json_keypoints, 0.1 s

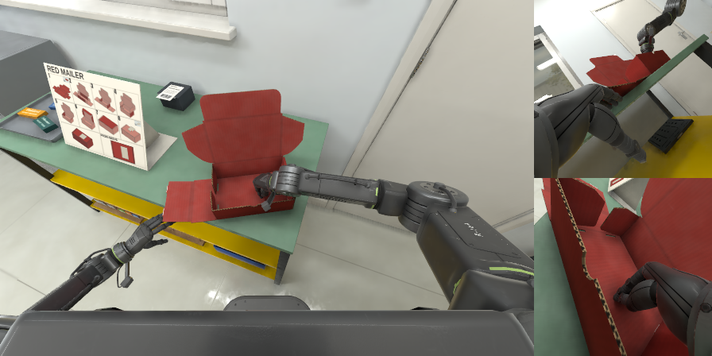R 472 16 774, 0 0 -100, 74 67 0, 0, tips 12 42 102, 18 38 104, 6 41 104, -11 42 102, -23 44 92. L 366 328 718, 54 -57 -62, -43 45 -78, 81, tips 12 11 103, 18 -89 104, 3 -89 105, -11 -90 102, -24 -88 86. Base. Head 0 54. Camera 123 1 1362, 58 0 -81, 0 -100 0
{"right": {"points": [471.9, 16.4, 893.6, 464.8, 9.5, 773.6, 479.6, 23.0, 773.6], "thumb": [12.0, 41.5, 101.9], "index": [17.7, 38.3, 104.1], "middle": [6.0, 41.2, 103.9], "ring": [-11.0, 42.0, 102.2], "little": [-23.4, 44.3, 91.8]}, "left": {"points": [302.0, 395.9, 793.2, 344.8, 350.4, 679.1, 388.1, 304.9, 757.7], "thumb": [12.5, 10.6, 103.2], "index": [17.7, -89.5, 103.7], "middle": [3.3, -89.3, 105.2], "ring": [-10.8, -89.7, 101.9], "little": [-23.5, -87.8, 85.8]}, "base": [0.0, 0.0, 0.000], "head": [-0.001, 0.949]}

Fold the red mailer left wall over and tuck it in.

{"right": {"points": [471.5, 15.6, 886.5, 463.7, 8.4, 766.6, 478.5, 21.8, 766.5], "thumb": [17.0, 68.3, 84.0], "index": [15.8, 22.2, 95.4], "middle": [4.4, 32.4, 99.3], "ring": [-11.0, 42.7, 102.2], "little": [-23.5, 44.5, 91.8]}, "left": {"points": [308.0, 395.3, 810.8, 348.0, 351.1, 695.1, 391.1, 302.8, 772.2], "thumb": [12.5, 10.6, 103.3], "index": [17.1, -90.3, 103.4], "middle": [3.3, -90.1, 105.6], "ring": [-11.0, -89.6, 101.9], "little": [-24.0, -87.6, 85.7]}, "head": [-0.003, 0.948]}
